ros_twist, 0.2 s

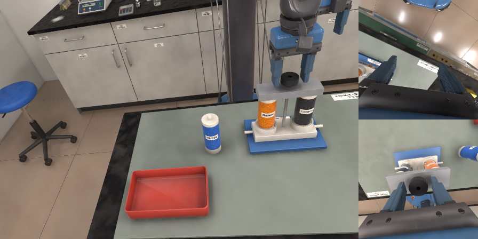R 688 -218 210, 0 0 -100, -23 -97 0, 57. L 519 -12 196, 0 0 -100, 0 100 0, 94. Camera 1149 -540 594, -74 7 -67, 24 96 -17

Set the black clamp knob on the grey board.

right_twist: {linear: {x: 0.000, y: 0.000, z: 0.000}, angular: {x: 0.00, y: 0.00, z: 0.00}}
right_gripper: {position: 0.057}
left_twist: {linear: {x: 0.000, y: 0.000, z: 0.000}, angular: {x: 0.00, y: 0.00, z: 0.00}}
left_gripper: {position: 0.094}
